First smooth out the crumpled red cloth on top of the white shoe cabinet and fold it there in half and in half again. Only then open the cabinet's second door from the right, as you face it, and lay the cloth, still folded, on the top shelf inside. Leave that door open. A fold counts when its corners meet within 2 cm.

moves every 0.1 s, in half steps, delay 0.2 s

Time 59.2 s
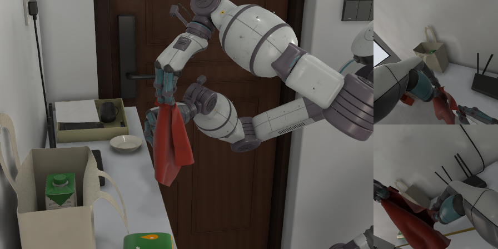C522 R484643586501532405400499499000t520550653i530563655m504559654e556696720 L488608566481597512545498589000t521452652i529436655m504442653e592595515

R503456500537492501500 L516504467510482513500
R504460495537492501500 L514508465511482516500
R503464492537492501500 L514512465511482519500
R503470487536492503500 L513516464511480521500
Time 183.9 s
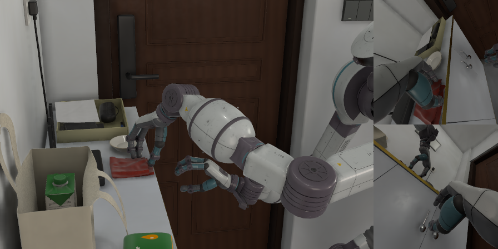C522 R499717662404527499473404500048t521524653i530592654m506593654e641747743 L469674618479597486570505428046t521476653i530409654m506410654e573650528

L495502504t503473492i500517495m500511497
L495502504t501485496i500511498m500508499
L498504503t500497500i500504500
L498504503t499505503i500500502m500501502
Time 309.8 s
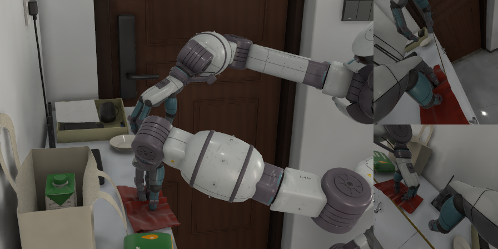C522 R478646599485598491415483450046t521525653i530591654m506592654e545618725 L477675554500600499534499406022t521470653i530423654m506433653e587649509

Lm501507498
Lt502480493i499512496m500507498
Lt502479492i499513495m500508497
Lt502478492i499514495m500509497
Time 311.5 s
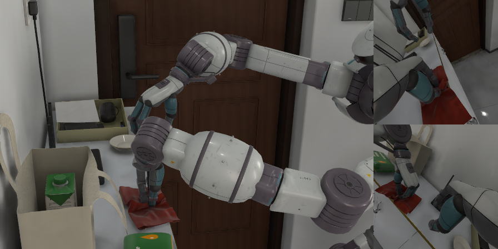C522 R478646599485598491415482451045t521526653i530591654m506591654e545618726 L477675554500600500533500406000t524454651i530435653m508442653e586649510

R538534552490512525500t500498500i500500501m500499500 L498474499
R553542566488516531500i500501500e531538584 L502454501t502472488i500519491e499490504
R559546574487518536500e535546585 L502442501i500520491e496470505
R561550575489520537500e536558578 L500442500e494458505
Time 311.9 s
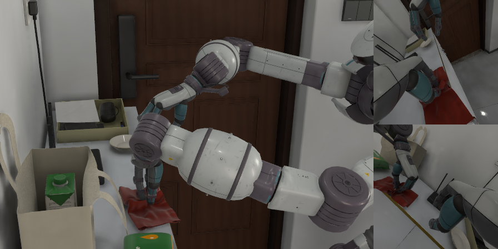C522 R483652608468594487416466459043t522528653i530590655m506591654e548622737 L477672554501600500533500406000t523453651i529434653m505443653e586648510

R559552574489520537500e533566566 L498442499
R555556573487520536500e533568559 L499450502500498500500
R549556571487518536500e533566549 L498448506500496500500
R541562567491518534500 L501452518500492500500
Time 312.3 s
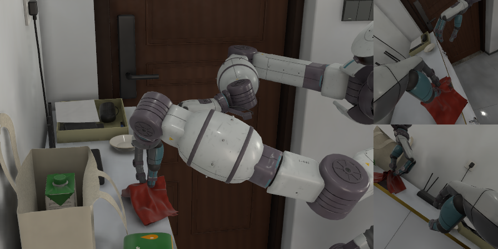C522 R495662625442580485424440475043t521526653i530590655m506590654e556634754 L477659554500600500533500406000t524453651i532435654m505444652e584641511

R532574563494516531500 L501462531500484500500
R514584557496514528500e526568525 L499468547500476500500
R502592552498512526500e525566517 L499476560500470500500
R495596549499512524500e521564512 L501482567500466500500
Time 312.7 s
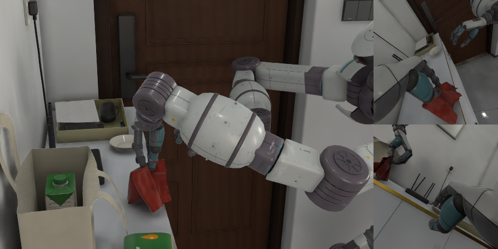C522 R503675639422562487439421489043t521526653i530590655m506590654e563650764 L477649559500600500542500409000t524453651i532435654m505444652e584636512

R492598549500510523500e521560506 L502482570500464500500
R492598549500510523500e519556505 L500480571500464500500
R493596548498510522500e516554499 L499482573500464503500
R493592545498510522500e512554494 L502484572500464503500
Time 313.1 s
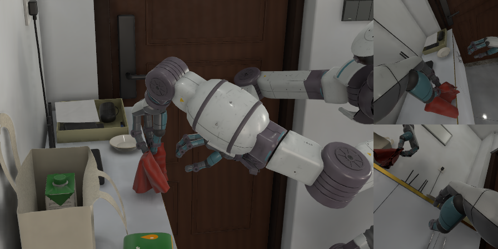C522 R501691649413548491452412494043t521526653i530590655m506590654e568663768 L477645572501600499561499421000t524452651i532435654m505443652e584633512

R494584541500510520500e509550489 L503486571500462500500
R496568532501508516500e506540489 L506488568500460500500
R496548525499506512500e505528491 L509496563502460501500
R497528513 L515502559502458501500
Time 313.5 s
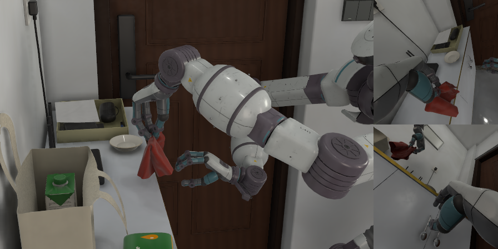C522 R500712660405532498468405499043t521526653i530590655m506590654e571674767 L477641590501600499583499444000t523452651i532435654m505443652e583629514

R499514504500502503500 L517506556500456500500
L518510555499456502500
R499502502 L518510555499456502500
L520510556500456500500
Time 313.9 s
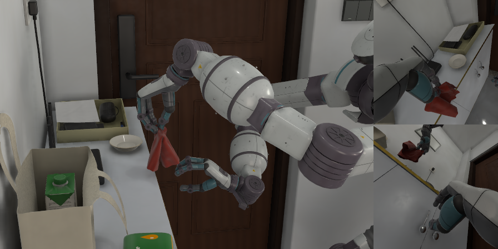C522 R499717662404527500473404500043t521526653i530590655m506590654e572678766 L480642602501600500596499473000t523452651i532435654m505443652e581624518

L520510553500456500500
L516508548500462500500
L512506540498468499500e482478539
L509506527498476499500
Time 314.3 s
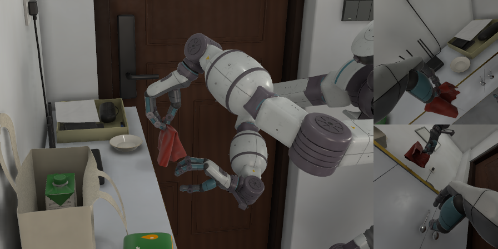C522 R499717662404527500473404500043t521526653i530590655m506590654e572679766 L484644614500600500600500506000t523452651i532435654m505443652e577621525

L507504518499486502500
L504502508500494500500
hold
hold
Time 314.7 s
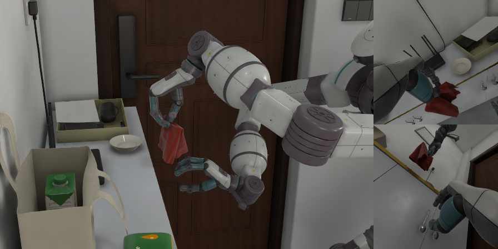C522 R499717663404527500473404500043t521526653i530590655m506590654e572679766 L485645620500600500598500521000t523452651i532435654m505443652e573618531

hold
hold
hold
hold
hold
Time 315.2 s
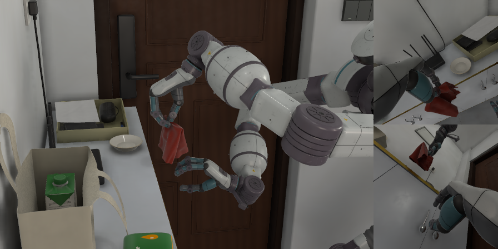C522 R499717663404527500473404500043t521526653i530590655m506590654e572679766 L486645620500600500598500521000t523452651i532435654m505443652e573617532

L500512497
L498526496500500497500
L496544492502500494500
L490554490501498493500
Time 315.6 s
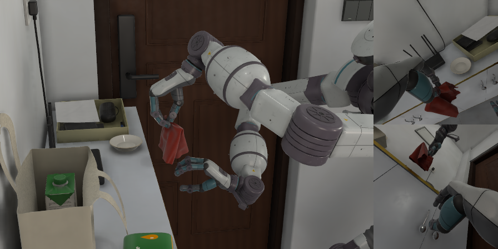C522 R499717663404527500473404500043t521526653i530590655m506590654e572679766 L486646620500600500598500521000t523452651i532435654m505443652e573618532

L479558488501498493500e496522502
R500500500 L467550490503500492500
L457542490503500492500
L450540489501500493500
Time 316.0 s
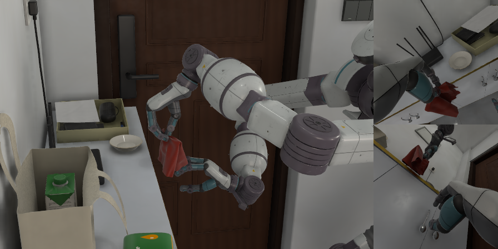C522 R499717662404527500473404500043t521526653i530590655m506590654e572678765 L483657618505600500597495522000t523452651i532435654m505443652e572623531

L443530492501500496500
L442526493501500496500
L442520493
L441516495501500498500e482504537
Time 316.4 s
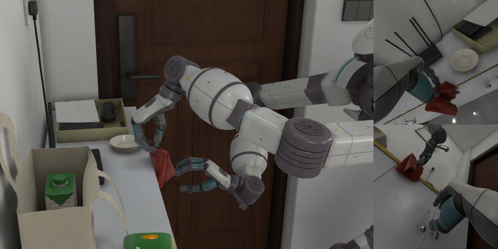C522 R499717662404527500473404500043t521526653i530590655m506590654e572678765 L473665615511599502597489521000t523452651i532435654m505443652e569628536

L440516496e482502539
L441516495e485504539
L448508495
L460512497499498504500
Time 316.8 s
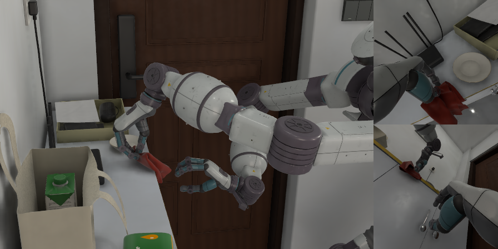C522 R499718663404528500472404500043t521526653i530590655m506590654e572679766 L460670614515599503597485521000t523452651i532435654m505443652e565630545

L473512499
L483508499499500504500
L491504498
L498500499
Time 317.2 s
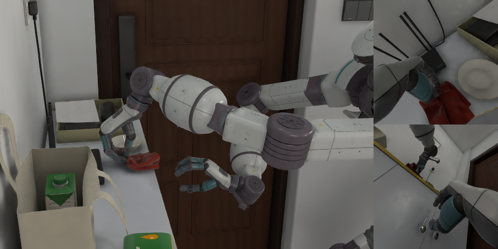C522 R499717662404527500473404500043t521526653i530590655m506590654e572679766 L451672613513599503597486522000t523452651i532435654m505443652e563631552

hold
hold
hold
Rt500496501i499506501m500495498
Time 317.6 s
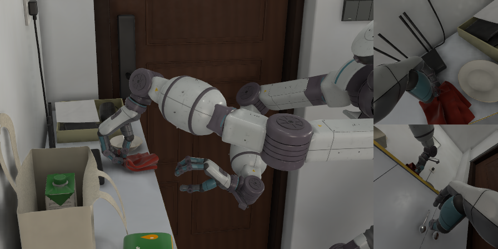C522 R499717662404527500473404500043t521526653i530590655m506590654e572679766 L450673613512599502597488521000t523452651i532435654m505443652e563631552

Rt500484502i497519502m501480485 L500500500
Rt500471501i494527501m502466461
Rt500468499i493532497m502472450
Rt500475497m502486458
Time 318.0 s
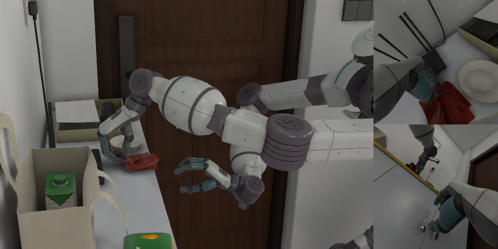C522 R499717662404527500473404500052t521517655i528603657m506576644e572679766 L450673613512599502597488522000t523452651i532435654m505443652e563631552

Rm501496482
Rm500499493
Rm500500496
R501498498t500502501i499498501m500501496 L500498500
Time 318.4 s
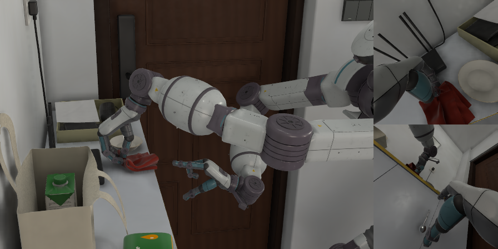C522 R499717662404527500473404500083t521487652i522628653m508554597e572679766 L450673613512599502597488522000t523452651i532435654m505443652e563631552

R502488494500496497500t500506501i499495501 L501492498
R506474489498494493500t500509501i499492501 L505482496
R512454479499490489500t500511501i500491501e501466518 L511466493500500503500
R516436469498484483500t500511500i500490500e501454521 L515452491499500504500
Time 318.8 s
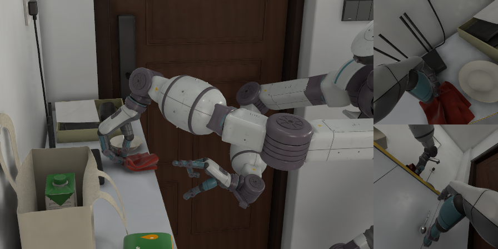C522 R499716662404529498471404499079t521489653i521624654m508554593e572678766 L450672613512599502597488522000t523452651i532435654m505443652e563631552

R519418462496480479500i500490500e505442529 L518438486498500506500
R522408459494478478500i500490500e508440529 L521432486498500506500
R516406459494476475500t500501498i500490500e511436531 L523434483499500504500
R508412463492476474500t500504500i500489500e512436530 L527442478499500504500
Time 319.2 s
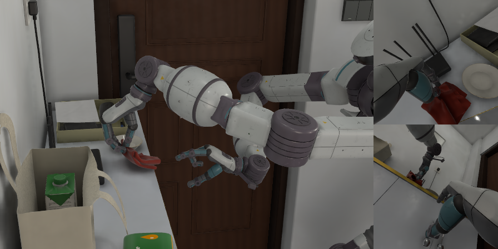C522 R503704655409539488461408498060t521503655i521612655m508554593e573669771 L453662611509600502597491522000t523452651i532435654m505443652e565627548

R498416470490476474500t500508500i500489500e517436531 L531448473499500504500
R488420476486476472500t500511500i501489500e520434530 L534452469500500503500
R482424481485476471500t500511500i501489500e522438530 L537456465500500503500
R478426483485474471500t500511500i501493500e525444527 L538460464
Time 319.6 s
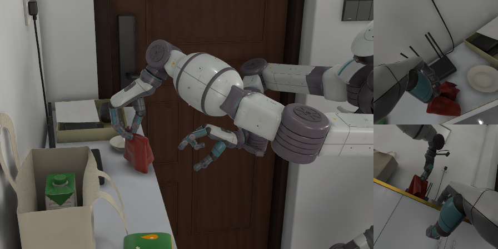C522 R505683646423556468443418494048t521508653i521597655m508554593e575655777 L460648606504600501598496522000t523452651i532435654m505443652e568621540

R478426483483474469500t500511500i500495500e521444519 L539462462499500502500
R475428483485476468500t500511500i500496500 L538460464
R473430482485478468500t500510500 L537462465500500500500
R470434480483478469500t500501500i500495499 L536464467500500500500e528478464
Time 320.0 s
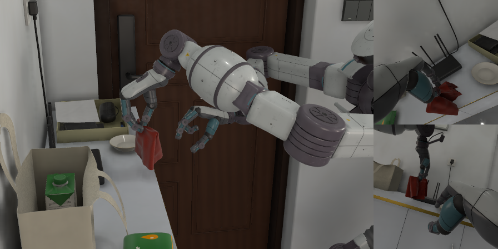C522 R502668640445566449427432491029t521522653i522588655m508554593e579643782 L468639598501600500598499522000t523452651i532435654m505443652e574617530

R468442473482482468500t501511498i502485497m500500497 L534470469499500502500e527480465
R466452466482486468500t500501500i500499500m500501500 L532474472
R463462459480488467500i500502500m500500501e470454467 L527480475e509496485
R461474452480490467500t500498501i499508501e465456460 L523486477e517496478
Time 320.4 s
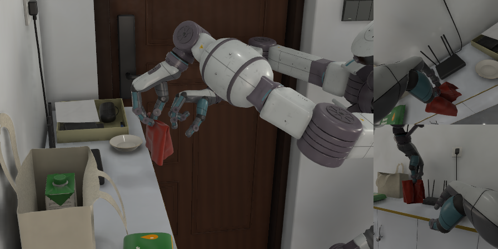C522 R497654634470569434414450486015t522531652i524578653m508554591e579632782 L476631591500600500598500522000t523452651i532435654m505443652e580613522

R458476450481492465500 L522488479
R461476449480494464500t500501500 L523486477
R462480451480494464500 L524488478
R462480451480494467500 L523488480
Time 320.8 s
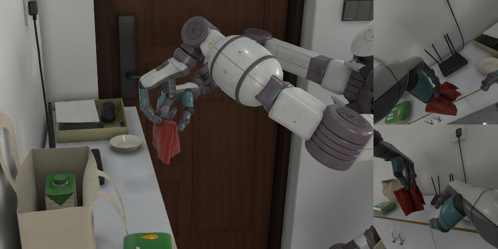C522 R490648623493564423405472485019t522530653i523585654m508554593e571622773 L481628586500600500598500522000t523452651i532435654m505443652e584612517

R464480455482494471500 L519490482
R469484461485496473500 L517492485
R480488474488498480500e479500471 L513492490
R488494486493498487500e488506486 L508494493
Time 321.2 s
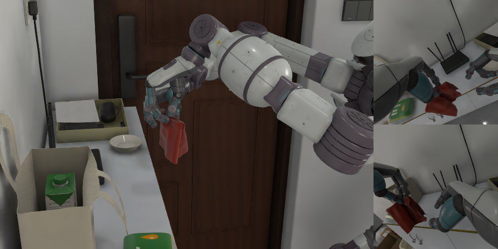C522 R483643612511552415402493482019t522530653i523585654m508554593e564614762 L486626582500600500598500522000t523452651i532435654m505443652e588612512

R495496494
R497498498498500499500 L502500501
R500500500
hold
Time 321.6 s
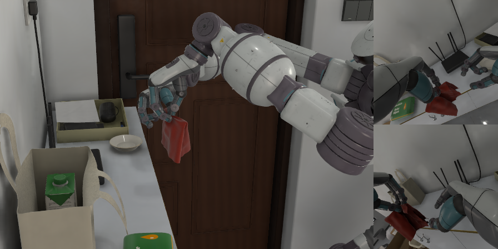C522 R481642609517547413402500481019t522530653i523585654m508554593e561615757 L488625580500600500598500522000t523452651i532435654m505443652e589612511

L500500500
hold
hold
R499500502
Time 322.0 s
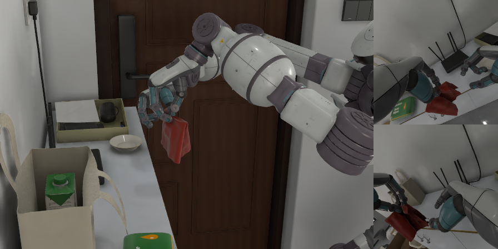C522 R481642609517547413402500481019t522530653i523585654m508554593e561615757 L488625581500600500598500522000t523452651i532435654m505443652e589612511

hold
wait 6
R499504494t500501500
R501506486t500505500i500497500
R502510478
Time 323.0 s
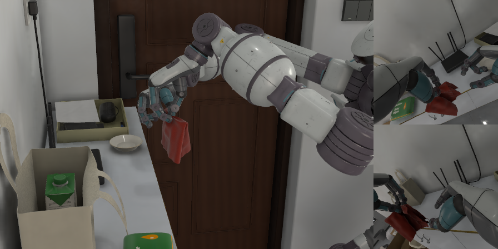C522 R481642609517547413402500481019t522530653i523585654m508554593e561615757 L488625581500600500598500522000t523452651i532435654m505443652e589612511

R504514472t500504500
R503516470t499503500i500497500
R502514471i500497500e490484477
R501512473e492482478
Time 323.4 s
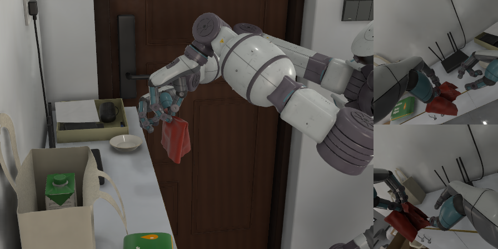C522 R481644604517547413402500481013t522535653i523582654m508554593e559614754 L488625581500600500598500522000t523452651i532435654m505443652e589612511

R501512476t501506499i501495499m500500499
R502512478t500501500i500501500m500500499
R502512478t500502500i500499500
R498510480t501507498i501493498m500500498
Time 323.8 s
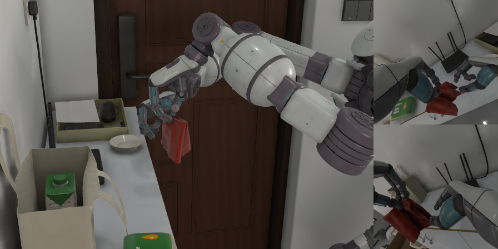C522 R482647598517547413402500481007t521539653i524578654m508554593e557611749 L488625580500600500598500522000t523452651i532435654m505443652e589612511

R495508484t500498501i500500501m500500501
R495504486t500497501m500500501e494494485
R496502489
hold
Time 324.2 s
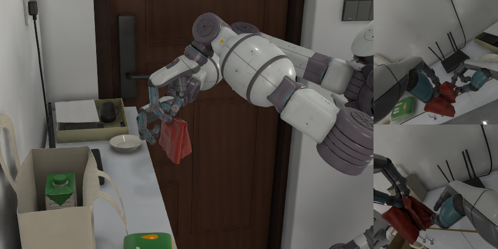C522 R481649595517547413402500481002t522543652i524575653m509554591e555612746 L488625580500600500598500522000t523452651i532435654m505443652e589612511

Rt500499500
R499500502
hold
hold
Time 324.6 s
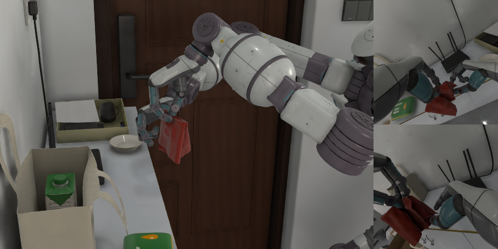C522 R481649593517547413402500481009t521538653i524579655m509554593e554611744 L488625580500600500598500522000t523452651i532435654m505443652e589612511

hold
hold
hold
hold
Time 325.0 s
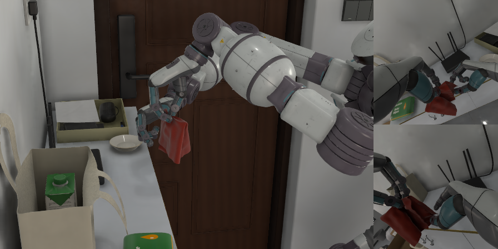C522 R481649593517547413402500481009t521538653i524579655m509554593e554611744 L488625580500600500598500522000t523452651i532435654m505443652e589612511

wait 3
R499498504
R498498509
R497498510
R495498509
R491498505
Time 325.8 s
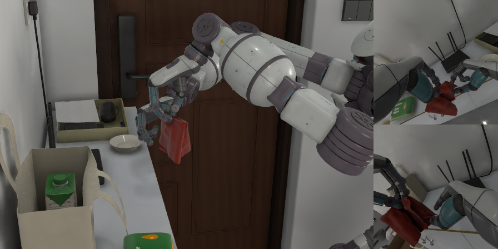C522 R480649594517547413402500481009t521538653i524579655m509554593e554611745 L488625580500600500598500522000t523452651i532435654m505443652e589612511

R488500499
R489502494
R492504494
R495504494
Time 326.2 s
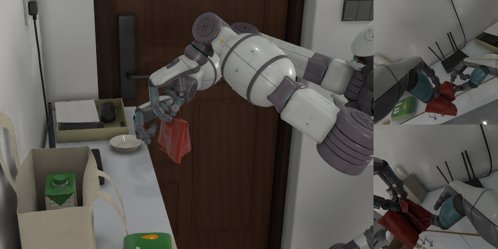C522 R479649595517547413402500481009t521537653i524579655m509554593e554612745 L488625581500600500598500522000t523452651i532435654m505443652e589612511

R501504493
hold
hold
hold
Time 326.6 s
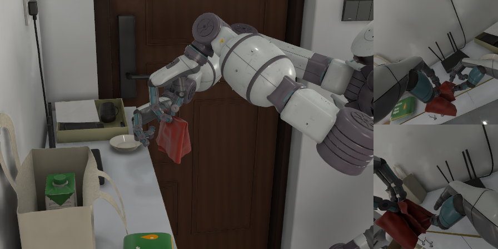C522 R478650594517547413402500481009t521537653i524579655m509554593e553613744 L488625581500600500598500522000t523452651i532435654m505443652e589612511

hold
R500496497
R499492494
R499492494
R501494496
R500496497
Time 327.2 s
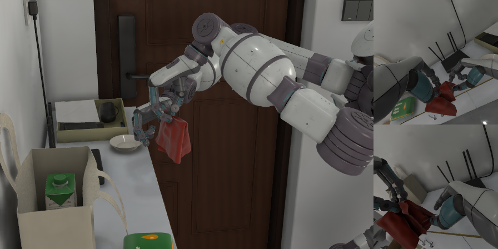C522 R478649593517547413402500481009t521537653i524579655m509554593e553612743 L488625581500600500598500522000t523452651i532435654m505443652e589612511

Re501492498
hold
R500498500t500503500i500497500
Rt500506500i500494500 L500500500
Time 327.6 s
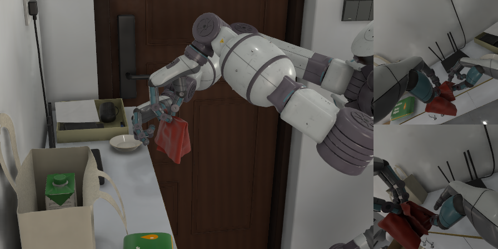C522 R478648592517547413402500481009t521537653i524579655m509554593e553611743 L488625581500600500598500522000t523452651i532435654m505443652e589612511

hold
Rt500505500i501494500
Rt500505500i501494500
Rt500505500i501494500
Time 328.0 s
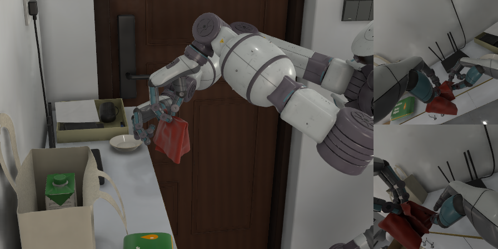C522 R478648592517547413402500481002t522542654i524574655m509554593e553611742 L488625580500600500598500522000t523452651i532435654m505443652e589612511

Rt500505500i501494500
Rt500505500i501494499
Rt500506500i501493499
Rt500507499
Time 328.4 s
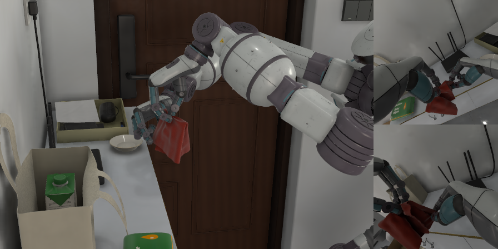C522 R478648592517547413402500481000t522547654i525569656m509554593e553611742 L488625580500600500598500522000t523452651i532435654m505443652e589612511

Rt500507498
Rt501514495i502486495m500500497
Rt501520493i503480493m500499496
Rt501521492i503479492
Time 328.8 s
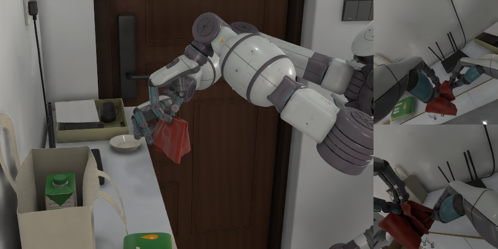C522 R478648592517547413402500481000t522548655i525567656m509554593e553611742 L488625581500600500598500522000t523452651i532435654m505443652e589612511

Rm500500496
Rm500500496
Rt502521493m500500496
Rm500500496
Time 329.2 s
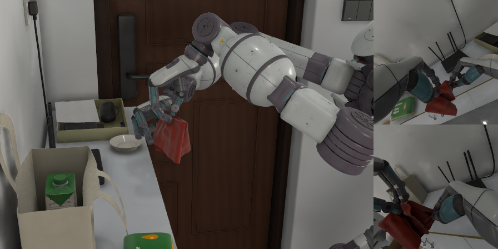C522 R478648592517547413402500481000t521549654i525566655m509554587e553611742 L488625581500600500598500522000t523452651i532435654m505443652e589612511

Rm500500496
Rm500500496
R498494506m500501497
R494488511m500501498
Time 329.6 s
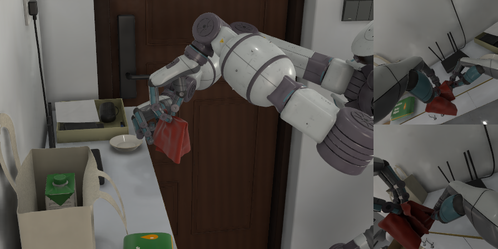C522 R478648592517547413402500481000t521549654i525566656m509554583e553611742 L488625581500600500598500522000t523452651i532435654m505443652e589612511

R491480518m500501498
R490474520m500501498
R488478519
R492484514
